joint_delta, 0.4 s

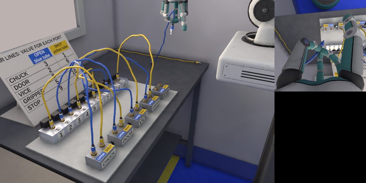R joints 19 0 126 0 53 -51, 431 -125 1199, 1 0 -100, 85 53 1, 0, tips 0 -7 134, 89 -29 145, 4 3 131, -6 8 134, -90 -29 145. Torso joints 840. Base. Camera 54 900 1442, 42 -77 -47, -88 -47 -1

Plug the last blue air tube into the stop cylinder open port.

R471547538436401537502t500516483i500500500m492491489r511485484l500500500 B500500500
